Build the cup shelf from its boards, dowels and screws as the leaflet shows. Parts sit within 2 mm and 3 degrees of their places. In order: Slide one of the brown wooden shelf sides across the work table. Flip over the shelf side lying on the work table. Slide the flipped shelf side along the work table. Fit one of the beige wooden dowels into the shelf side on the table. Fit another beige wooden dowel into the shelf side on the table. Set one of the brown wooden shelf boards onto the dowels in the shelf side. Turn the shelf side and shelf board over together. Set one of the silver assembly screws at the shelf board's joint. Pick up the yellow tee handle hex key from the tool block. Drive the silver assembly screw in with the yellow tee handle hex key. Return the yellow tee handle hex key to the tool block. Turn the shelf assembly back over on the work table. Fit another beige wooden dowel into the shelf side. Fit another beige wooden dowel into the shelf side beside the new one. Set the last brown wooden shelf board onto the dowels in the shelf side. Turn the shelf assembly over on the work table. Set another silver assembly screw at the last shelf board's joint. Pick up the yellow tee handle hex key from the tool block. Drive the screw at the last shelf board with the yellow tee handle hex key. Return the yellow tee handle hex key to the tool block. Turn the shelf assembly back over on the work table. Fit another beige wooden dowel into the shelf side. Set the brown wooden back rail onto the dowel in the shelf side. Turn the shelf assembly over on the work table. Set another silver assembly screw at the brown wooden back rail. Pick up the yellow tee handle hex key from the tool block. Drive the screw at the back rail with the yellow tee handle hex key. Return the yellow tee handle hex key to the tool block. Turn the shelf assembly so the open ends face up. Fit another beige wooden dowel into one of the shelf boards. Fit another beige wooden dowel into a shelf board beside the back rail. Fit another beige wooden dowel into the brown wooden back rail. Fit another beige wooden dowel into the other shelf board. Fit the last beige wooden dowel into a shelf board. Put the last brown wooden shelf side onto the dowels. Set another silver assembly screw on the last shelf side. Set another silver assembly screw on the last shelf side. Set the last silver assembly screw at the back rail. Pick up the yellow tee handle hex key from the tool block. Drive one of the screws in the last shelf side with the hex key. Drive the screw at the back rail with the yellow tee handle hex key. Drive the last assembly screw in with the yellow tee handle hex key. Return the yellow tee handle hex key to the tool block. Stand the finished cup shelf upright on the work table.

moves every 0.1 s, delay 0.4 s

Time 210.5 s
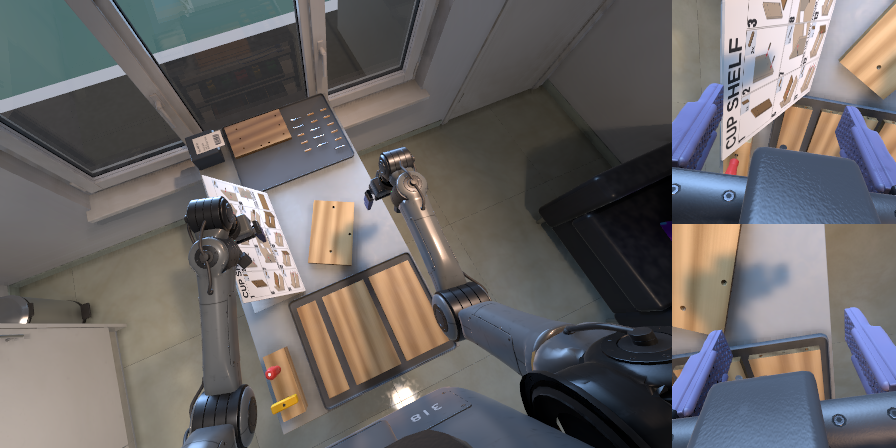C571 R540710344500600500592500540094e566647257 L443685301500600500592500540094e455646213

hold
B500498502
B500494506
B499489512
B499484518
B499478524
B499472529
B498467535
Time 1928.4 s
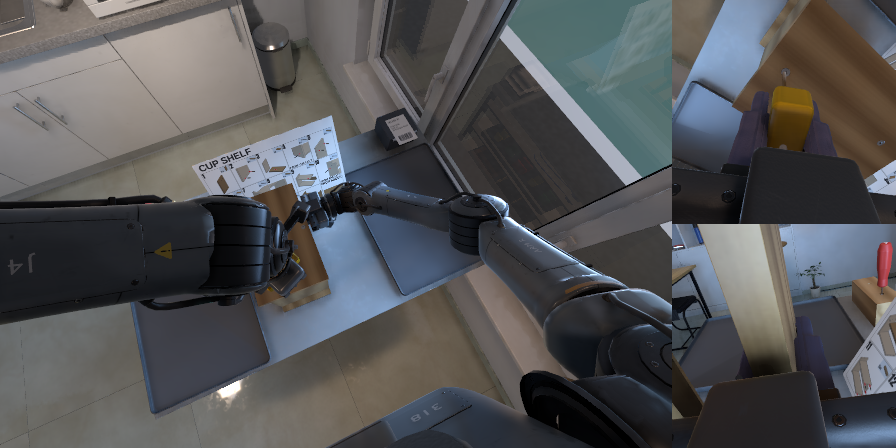C571 R462688319407499463463500593020e567629299 L477640277500600500418500558026e426520253

L500500501500447500500
L500500501500447500500e494509502
L500500501500447500500
L500500500500448500500
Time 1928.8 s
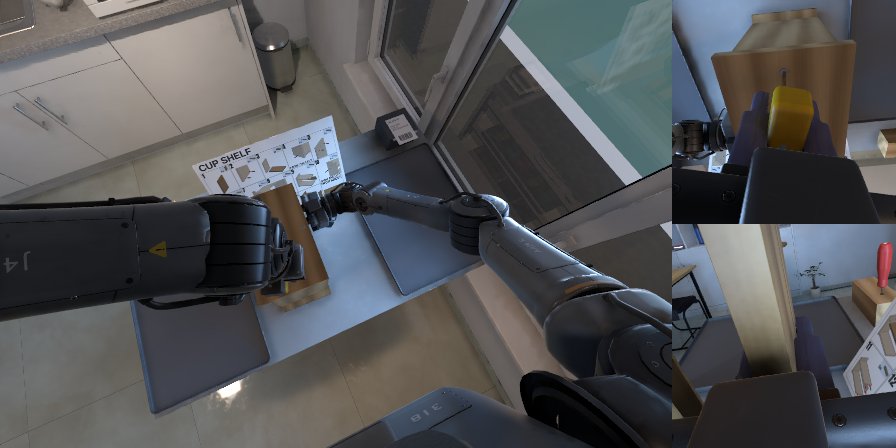C571 R462688319407499463463500593020e567629299 L477640277500600500402500480026e422524254

L500500500500448500500e495508502
L500501500500447500500
L500500501500447500500
L499500500500447500500e495508501
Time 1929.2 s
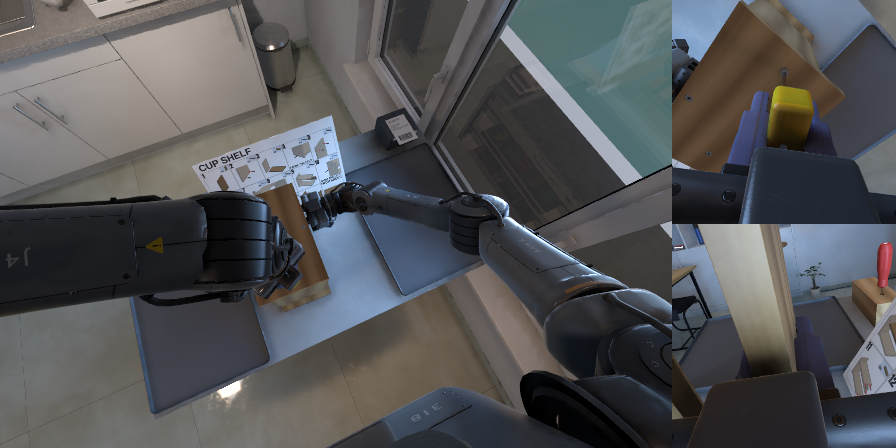C571 R462688319407499463463500593020e567629299 L477640277500600500447500415026e419529255

L499500500500447500500
L499500500500448500500
L500500500500451500500e496508501
L500500500500470500500
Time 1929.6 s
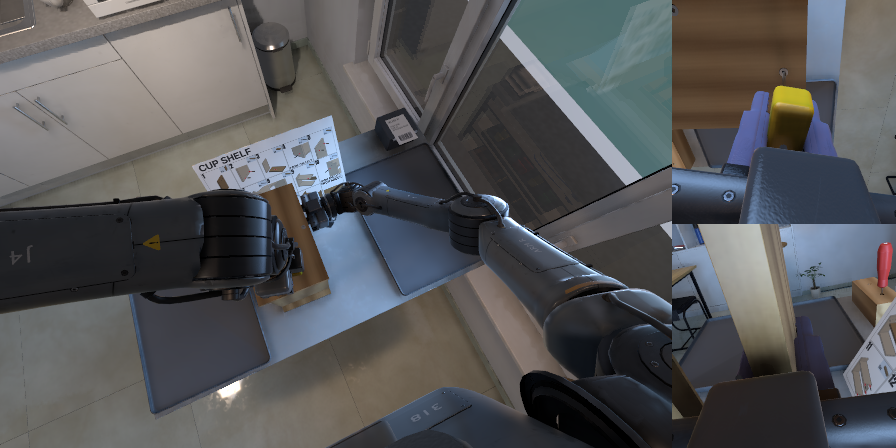C571 R462688319407499463463500593020e567629299 L477640277500600500525500403026e416533256

L500500499499490500500
hold
L500500500500500500500
hold
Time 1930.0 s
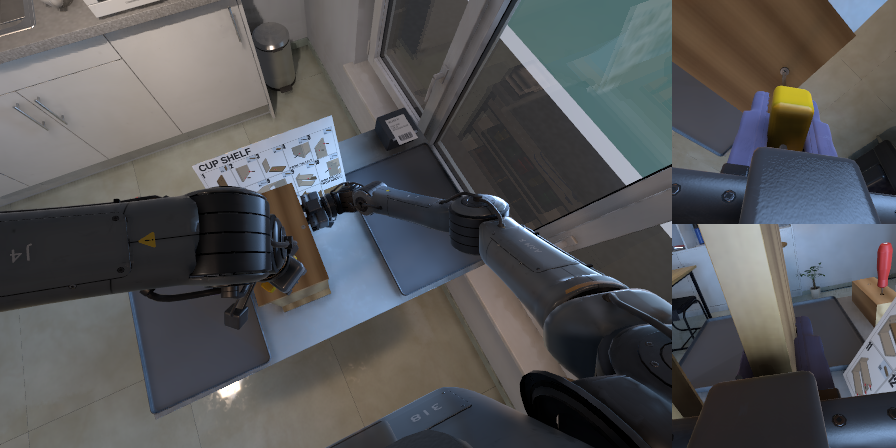C571 R462688319407499463463500593020e567629299 L477640277500600500587500450026e414537256

hold
hold
hold
L501500501500498500500
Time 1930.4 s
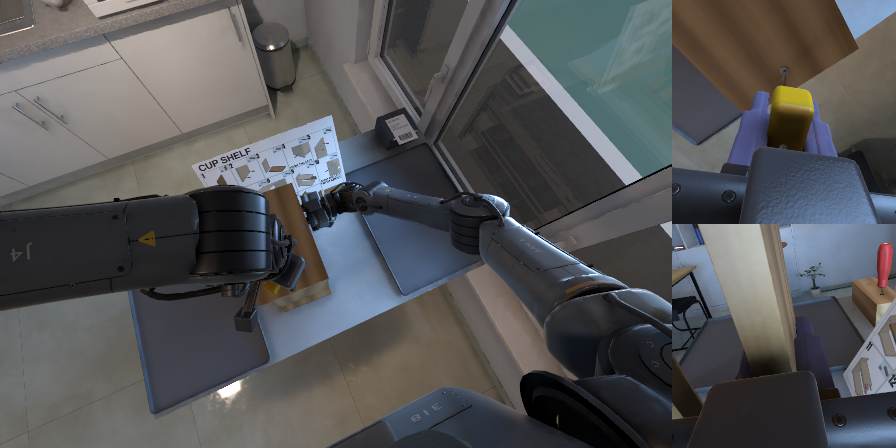C571 R462688319407499463463500593020e567629299 L477640277500600500591500458026e414537256

L501500501500496500500
L500501501
L500502501
L500502500
L500503500
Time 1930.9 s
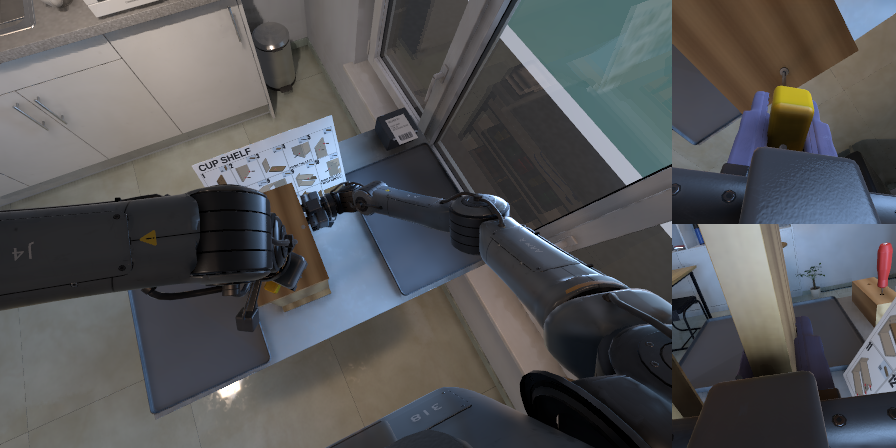C571 R462688319407499463463500593020e567629299 L477640278500600500592500460026e414537257

L500503499
L500503500
hold
hold
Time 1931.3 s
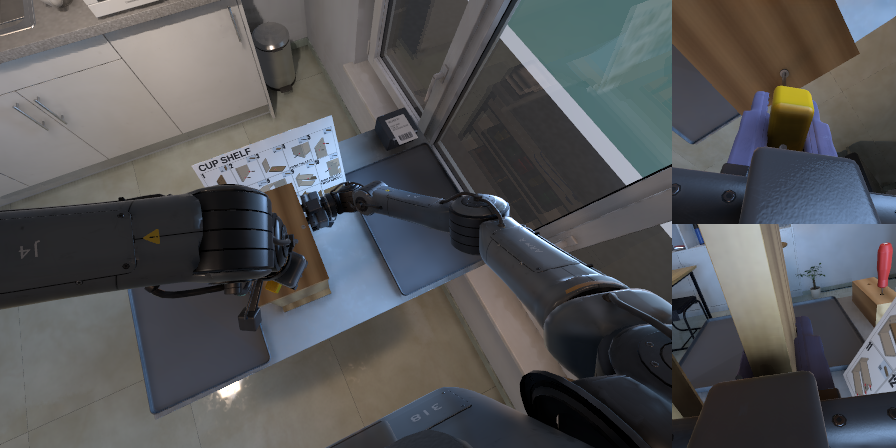C571 R462688319407499463463500593020e567629299 L477641278500600500592500461026e415538257

L500504500
L500505500500501500500
L500506500501507500500
L500506500501513500500
L500506500501516500500
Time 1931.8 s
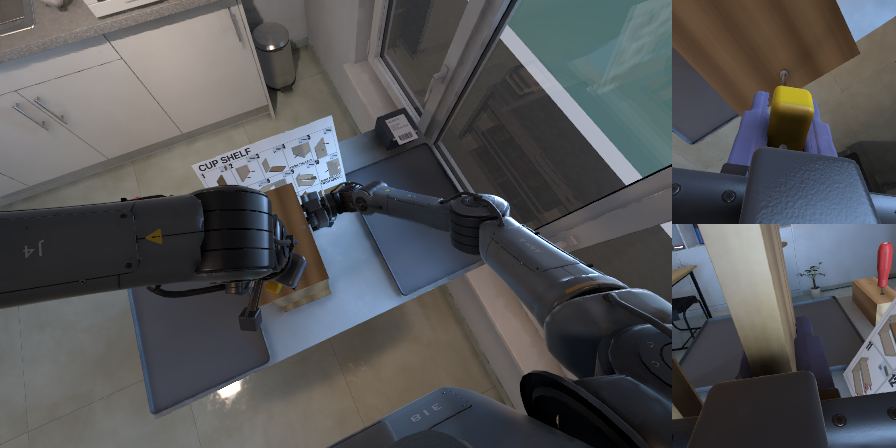C571 R462688319407499463463500593020e567628299 L477641278500600499592500461026e415538257

L500506500501516500500e503498501
L500506500501513500500
hold
hold
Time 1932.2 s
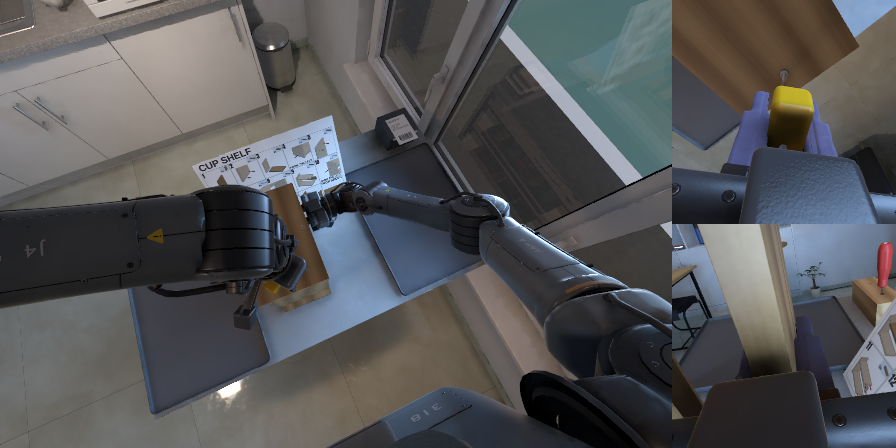C571 R462688319407499463463500593020e567629299 L477641278500600499587500451026e415538257

L500506500501511500500
L500506500501519500500
L500506500501521500500
L500506500501521500500
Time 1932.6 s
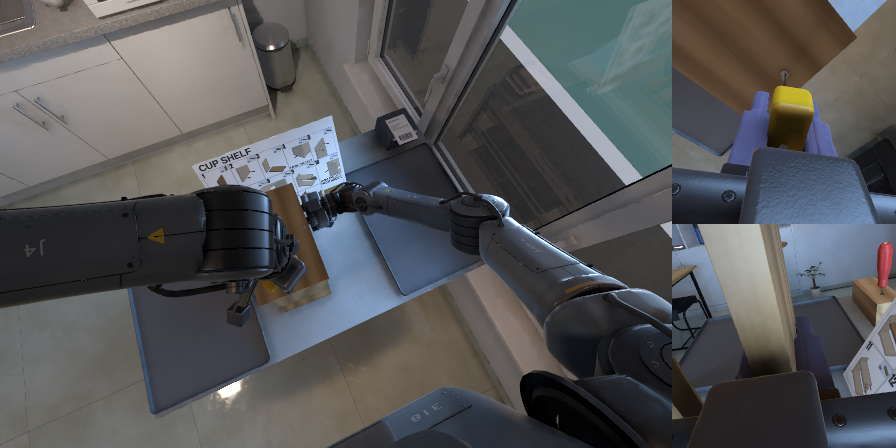C571 R462688319407499463463500593020e567629299 L477641278500600499582499443026e415537257

L500507500501521500500
L500507499501521500500e504498501
L500507499501522500500
L500507500501522500500
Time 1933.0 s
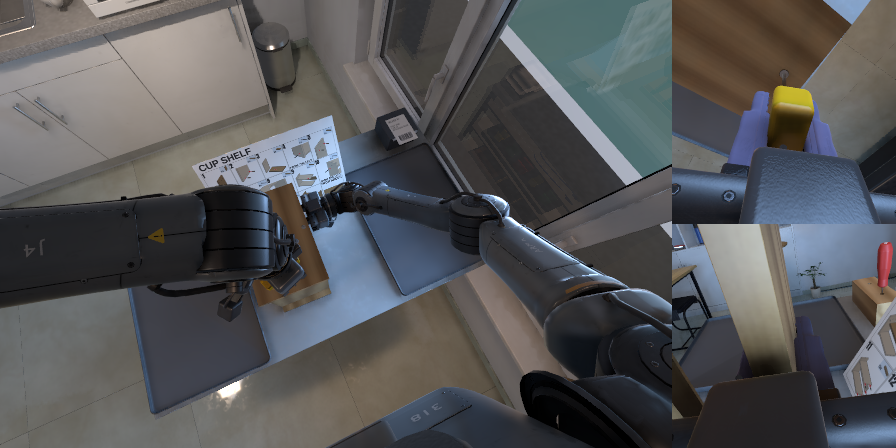C571 R462688319407499463463500593020e567629299 L477641278500600499569499428026e416537257

L500507500501521500500
L500507500501521500500
L500507500501522500500
L500507500501522500500
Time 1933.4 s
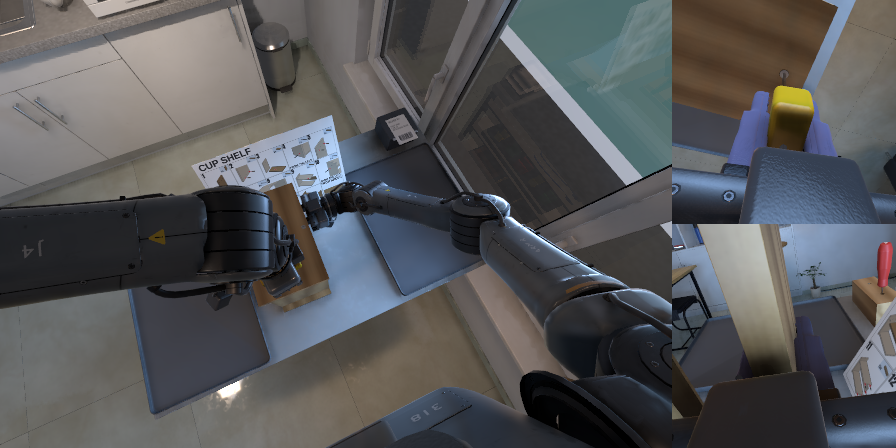C571 R462688319407499463463500593020e567628299 L477641278500600499548499412026e417535257

L500507500502521500500e504497501
L500506500502521500500
L500507500501521500500
L500507500501522500500
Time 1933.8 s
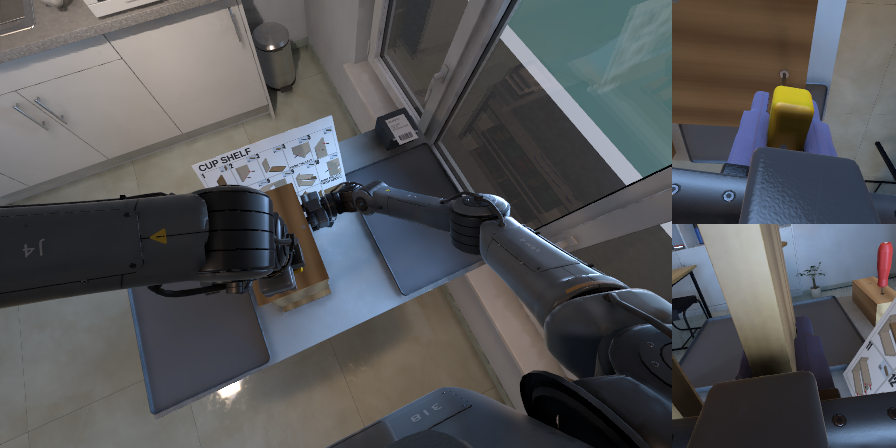C571 R462688319407499463463500593020e567628299 L477641278500600498523498403026e417534257

L500507499501522500500
L500507499501521500500
L500507499501521500500
L500507499501522500500e504498502
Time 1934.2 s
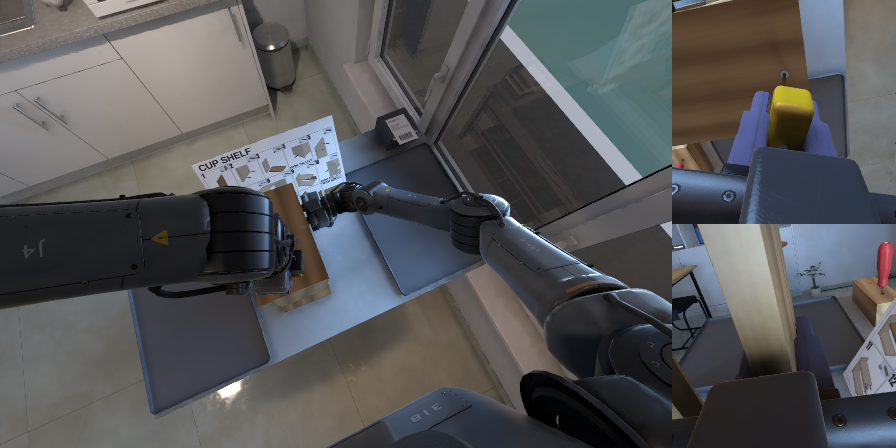C571 R462688319407499463463500593020e567628299 L477641278500600498498498400026e418532256

L500507499501522500500
L500507500501521499500
L500507499501521499500
L501507499501521500500
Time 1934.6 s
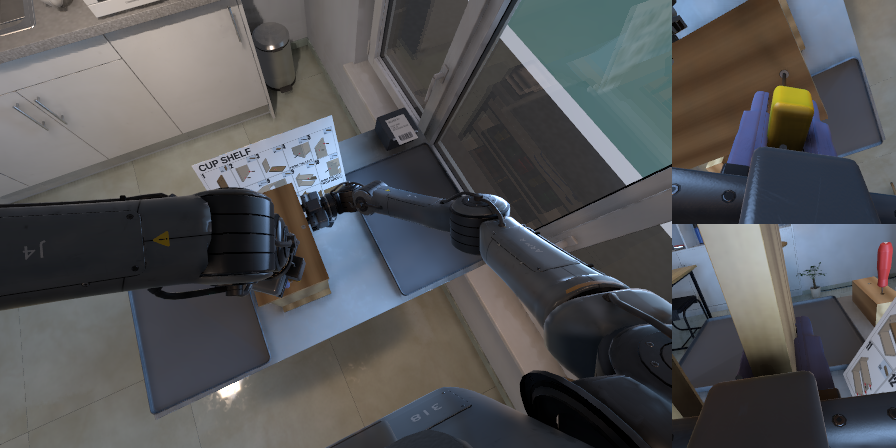C571 R462688319407499463463500593020e567628299 L477641278500600499472499404026e419531256

L501507500501522500500
L501507500501522500500e505498502
L501507500501521499500
L501508500501521499500
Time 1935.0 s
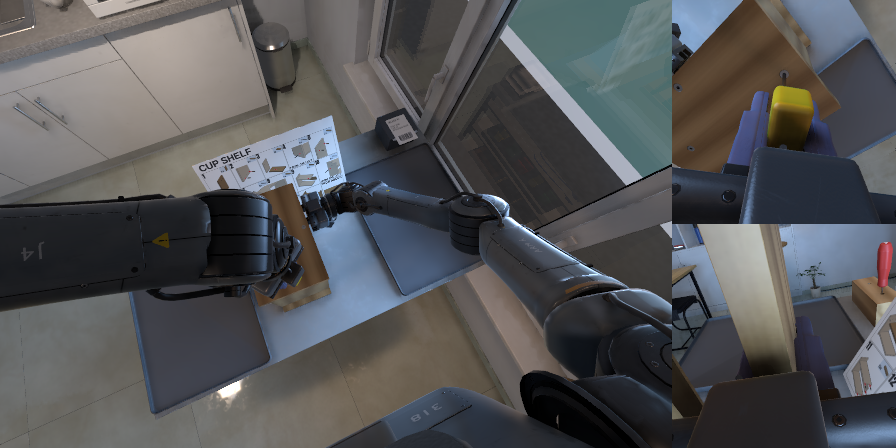C571 R462688319407499463463500593020e567629299 L477642278500600499449499414026e420530256

L501508499501522499500
L501508499501522499500
L501507499501522499500e505498501
L501507499501522500500
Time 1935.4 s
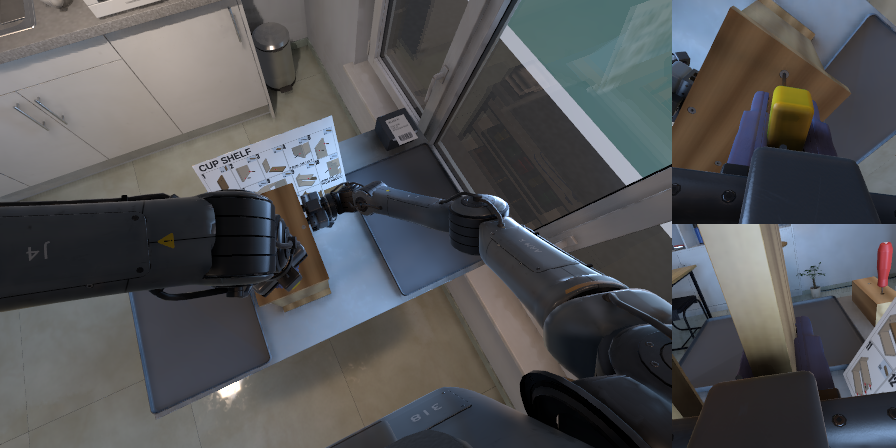C571 R462688319407499463463500593020e567629299 L477642278500600498429499430026e421529256

R500500500500500500500 L500500500500495500500
hold
hold
hold
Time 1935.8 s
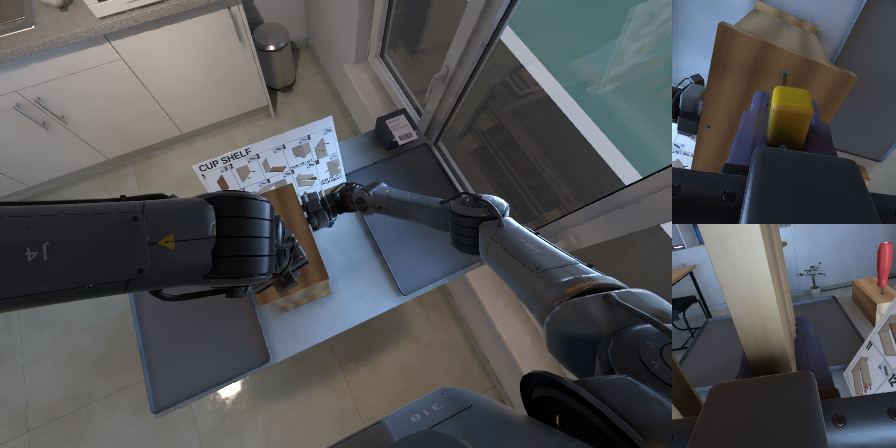C571 R462688319407499463463500593020e567629299 L477642278499600499414499449026e422527256

hold
L500498500
L500496500
L500494500500499500500
L499492500500498500500
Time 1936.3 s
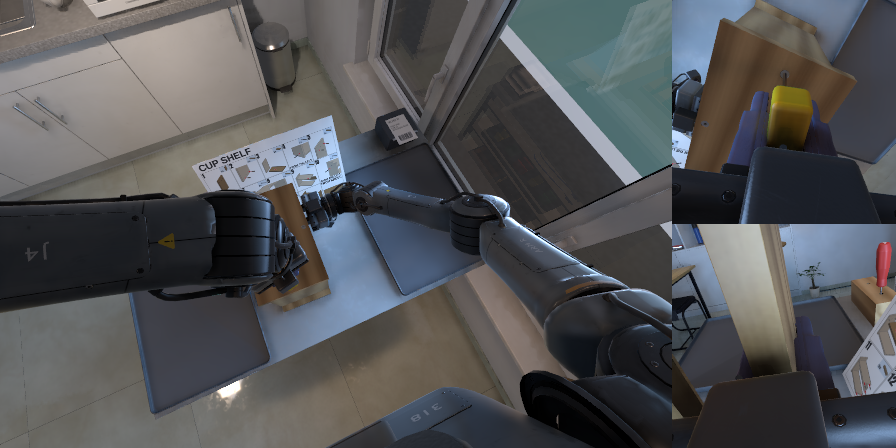C571 R462688319407499463463500593020e567629299 L477642278499600499418499443026e422527256

L495491499500494500500
L492492498500490500500
L489493497500487500500
L487494496500484500500
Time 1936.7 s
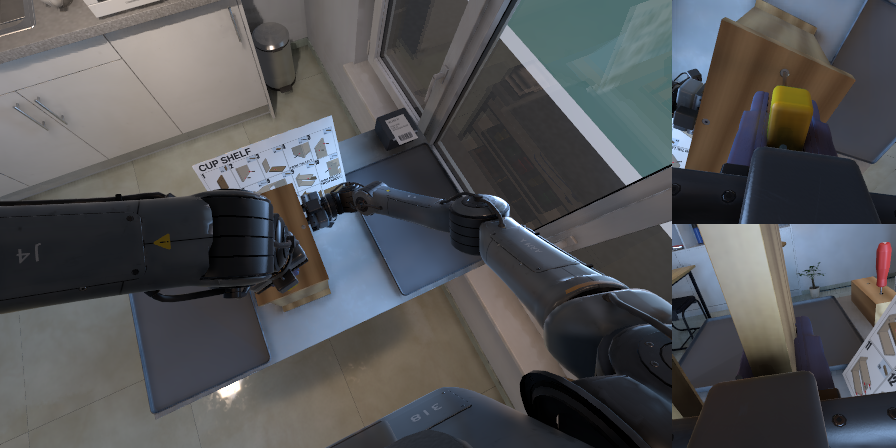C571 R462688319407499463463500593020e567629299 L477640278499600499418499442026e422526255

L486495496500483500500
L487495497500483500500
L487495497500483501500
L487495497500483501500
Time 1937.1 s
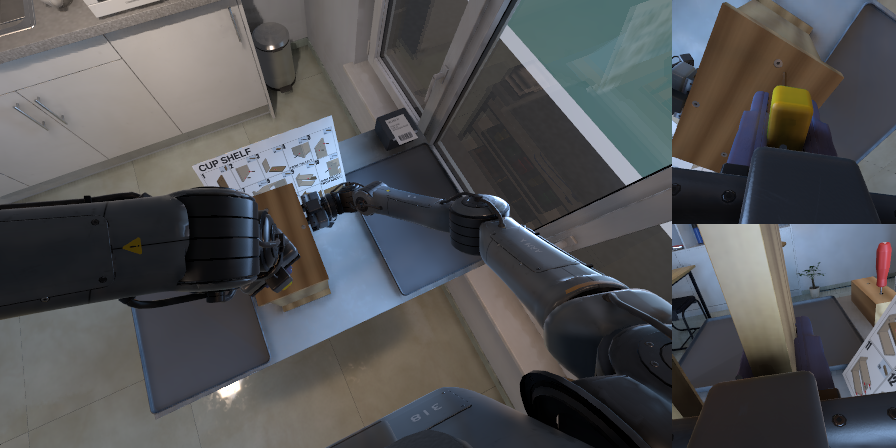C571 R462688319407499463463500593020e567629299 L474637277500600499427499432026e418525252

L486495498500483500500
L484496499500483500500e488499488
L480499502500482500500
L477502505500482500500
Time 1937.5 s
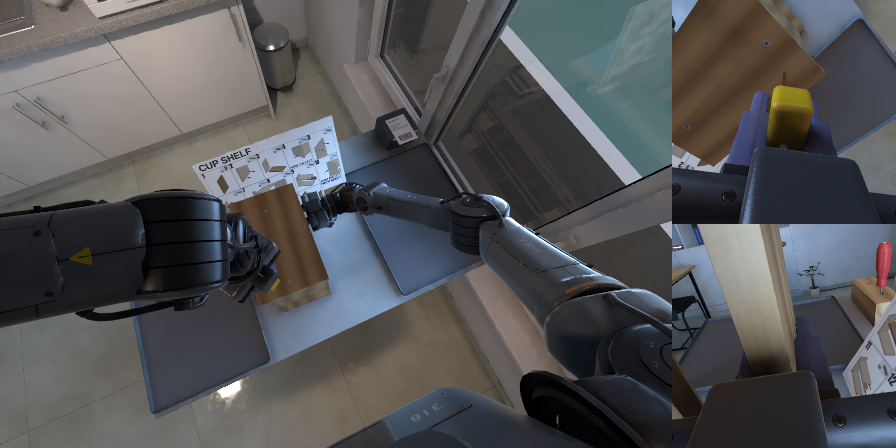C571 R462688319407499463463500593020e567629299 L468634275500600499448499415026e411525247

L475504507500483500500
L475505509500483501500
L474505510500483501500
L473504511500483500500e489504491
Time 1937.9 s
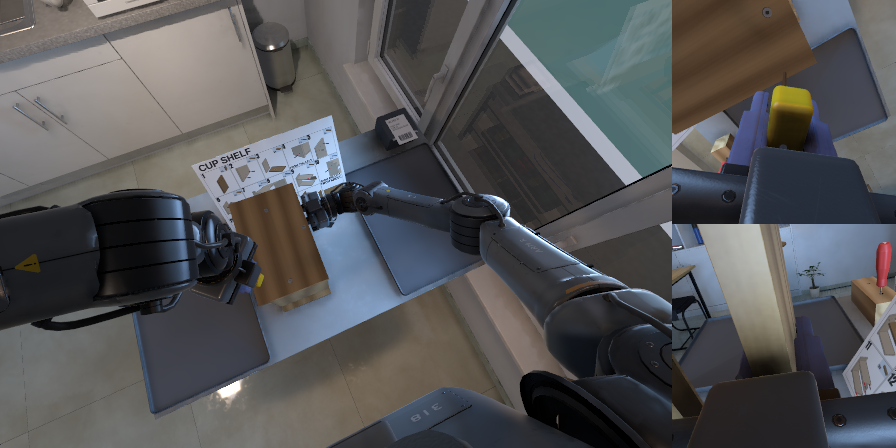C571 R462688319407499463463500593020e567629299 L460633275500600499473499404026e405525242

L473504510500483500500
L474505509500483501500
L475506509500482501500
L476505509501484500500
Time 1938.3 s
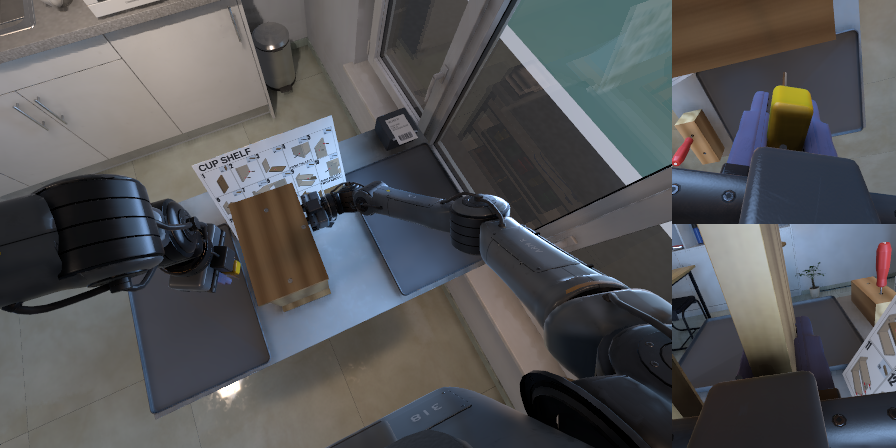C571 R462688319407499463463500593020e567629299 L449635279500600499499499400026e399529238

L485503506501491500500e492509495
L496501502500497500500
hold
L500499500
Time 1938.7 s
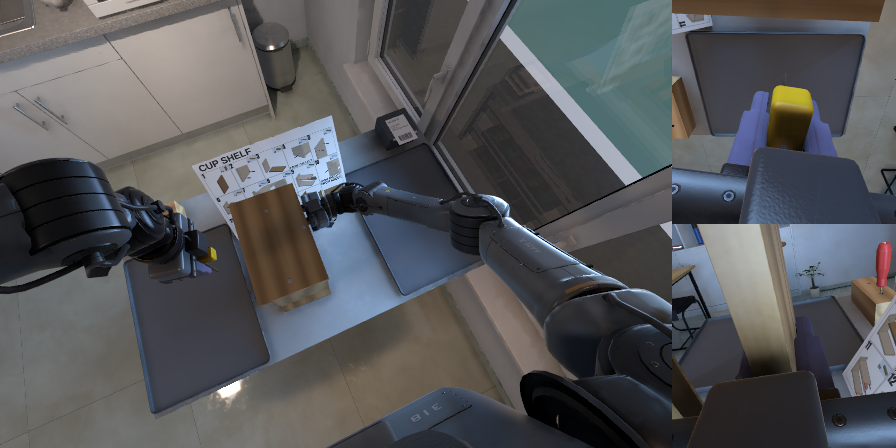C571 R462688319407499463463500593020e567629299 L437637283500600499526499404026e395532235

L498500501500499500500
L490503504500493500500
L481506507500487500500
L475510508500484500500e489518495
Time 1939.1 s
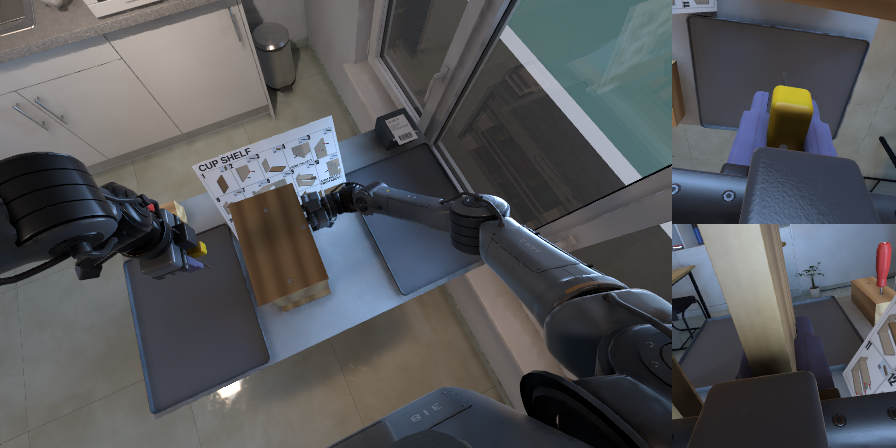C571 R462688319407499463463500593020e567629299 L434638285500600499534499406026e393534234

L473515508500483500500
L473519507500483501500
L474521507501483501500
L475523507501482500500
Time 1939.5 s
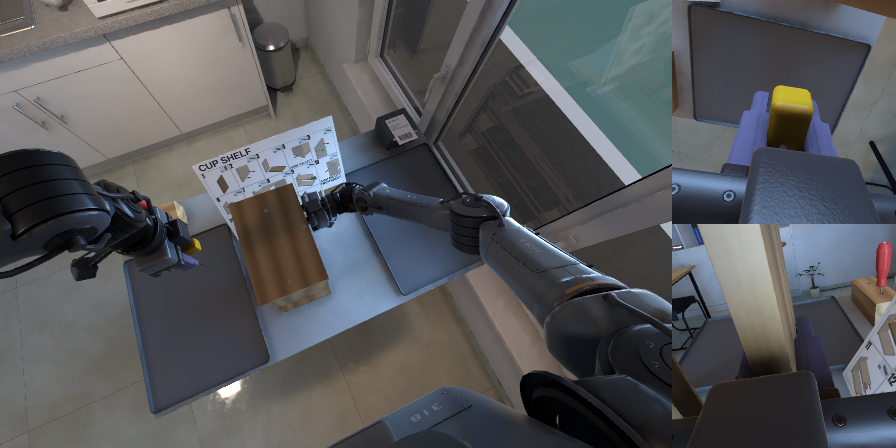C571 R462688319407499463463500593020e567629299 L429639286501600499544499410026e391536233

L474523509500482500500
L473522509500483500500
L473522508500483500500e493524499
L473522507500483501500
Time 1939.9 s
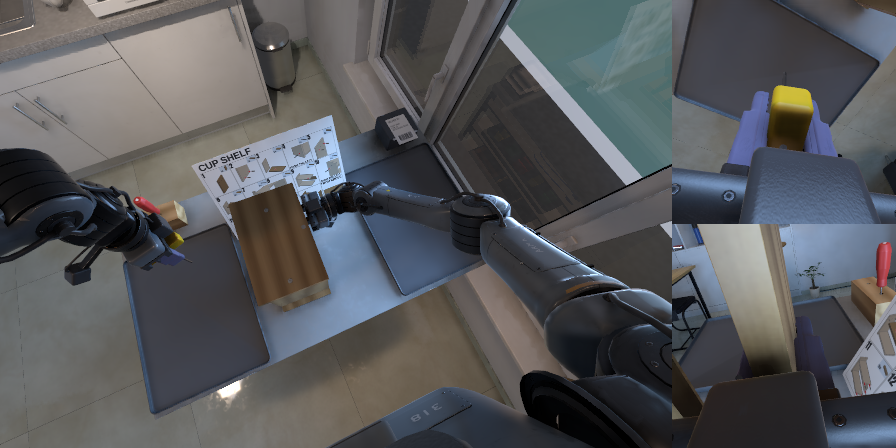C571 R462688319407499463463500593020e568629299 L418647290500600499566499425026e387544232

L474523507501483501500
L475523507501483500500
L474523506500482500500
L474523506500482501500
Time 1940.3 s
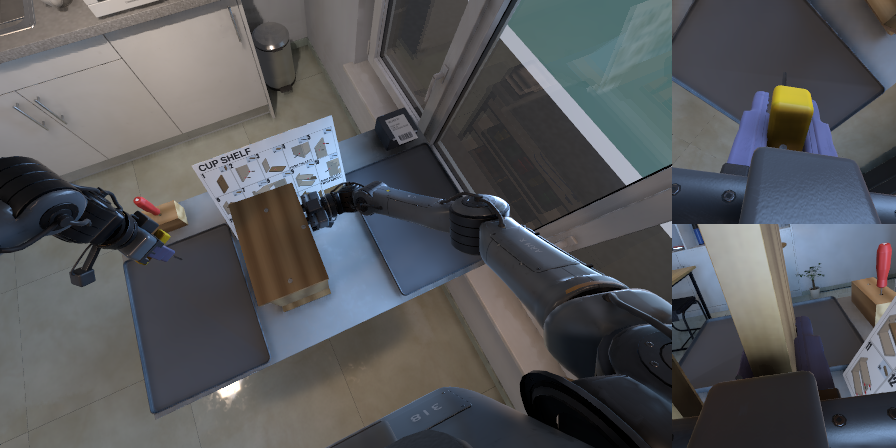C571 R462688319407499463463500593020e567628299 L406658293501600499584499446026e385553232

L474524506500483501500
L476524505501483500500
L479523503501483500500
L482524501500483500500
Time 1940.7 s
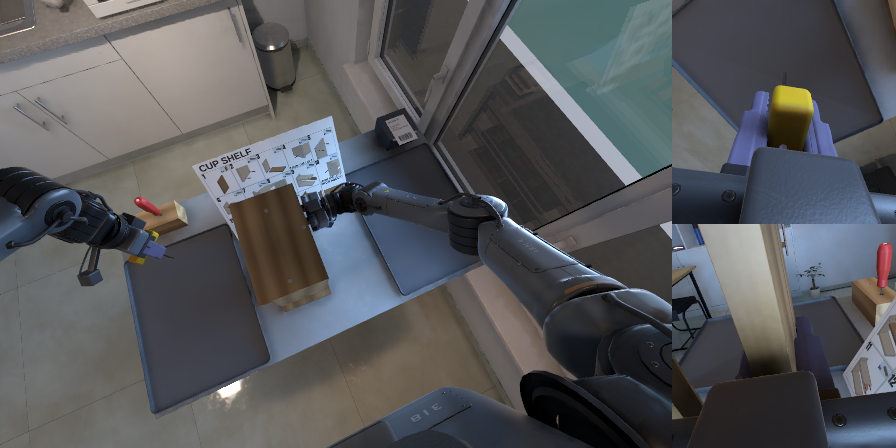C571 R462688319407499463463500593020e566629299 L394669296501600499596499471026e384562233

L486526500500483500500
L489527497500483501500
L491527495500483501500
L492525496501484500500
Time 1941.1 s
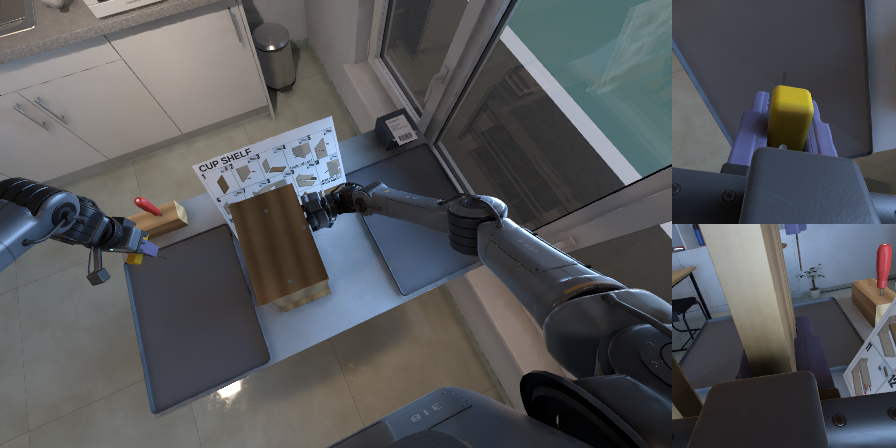C571 R462688319407498463463500593020e566629298 L383679298501600500600499497026e385571235

L492522496501485500500
L494516497500489500500
L496509499500494500500
L498504499500497500500
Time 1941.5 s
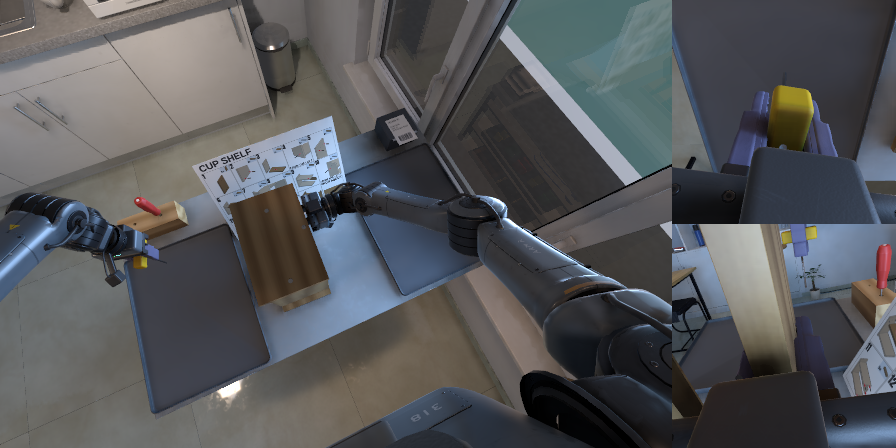C571 R462688319407498463463500593020e566629298 L378691297500600500597500524026e387580237

hold
hold
hold
hold
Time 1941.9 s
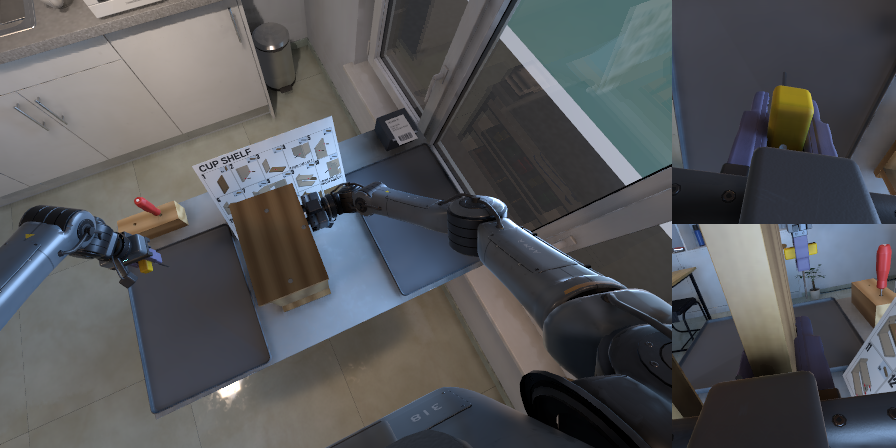C571 R462688319407498463463500593020e566629298 L375699296501600500592499540026e389586237

hold
hold
hold
hold
hold
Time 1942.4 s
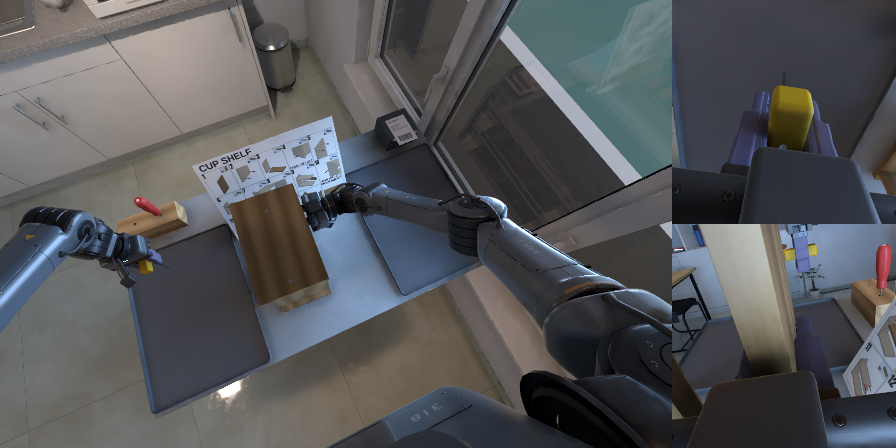C571 R462688319407498463463500593020e566629298 L375699296501600500591499541026e389586237

hold
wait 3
R500501499
R501501499
R501501498 L500500500 B502501500
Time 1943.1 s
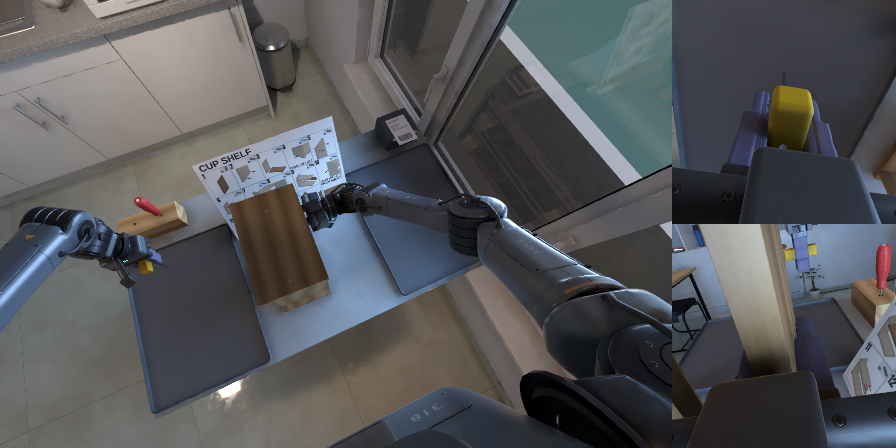C571 R462688319407498463463500593020e566629298 L375699296501600500591499540026e389586237

R503501497 B503501500
R503501496 B504502500
R504500495 B505502500
R505500494 B506502500
R506500494 B507503500
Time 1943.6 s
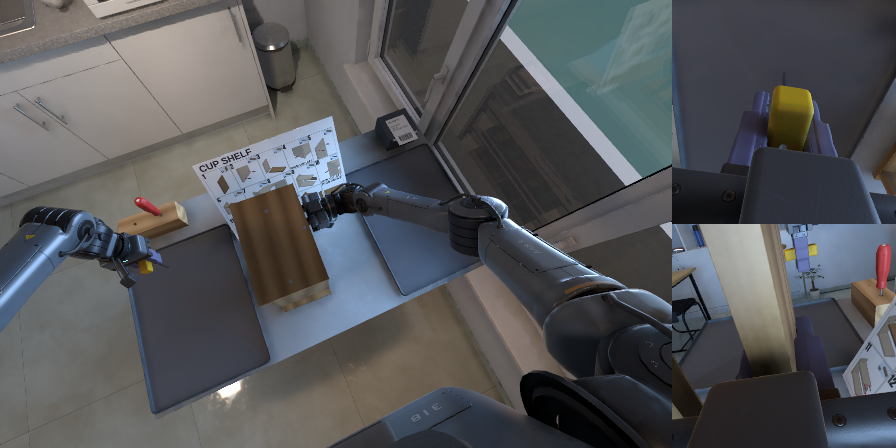C571 R462688319407498463463500593020e567629298 L375699296501600500591499540026e389586237

R507500493 B507504500
R507500492 B508504500
R508500491 B510504500
R509500490 B511504500
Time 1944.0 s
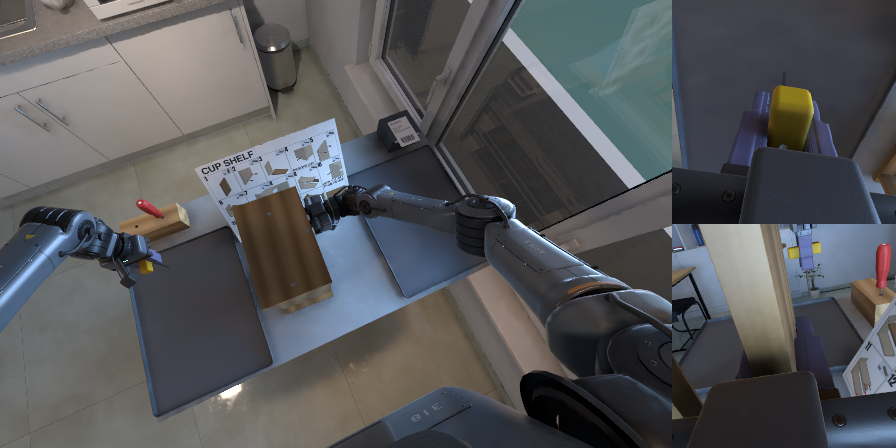C570 R464686313407498464464500593020e570627294 L375697293501600500592499540026e389584234

R509500490 B511505500
R510500489 B512505500
R510500488 B512505500
R511500488 B513506500
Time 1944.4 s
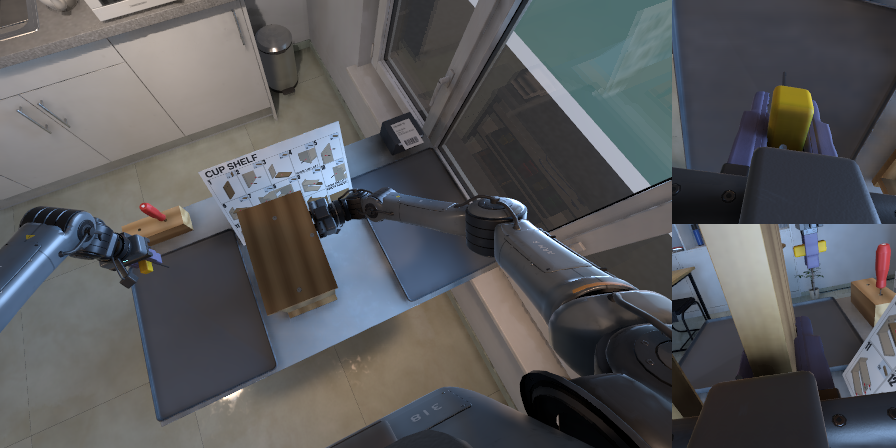C571 R466687309408498462462500592020e575628295 L374697290501600500591499542026e390585231

R511500487 B514506500
R511500487 B514506501
R512500487 B514506501
R512500486 B515506500
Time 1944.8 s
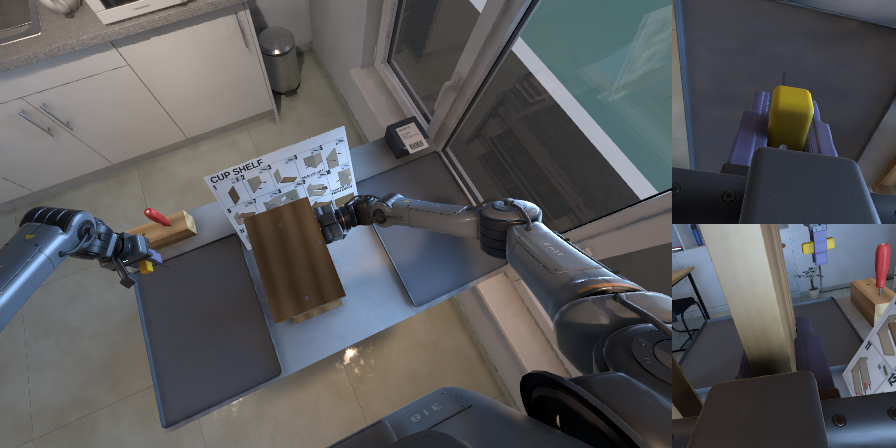C571 R470686304407499464464500593020e581627291 L374697290501600500591499541026e388584231

R512500486 B515507500
R512500486 B515507500
R512500486 B515506500
R512500486 B516506500
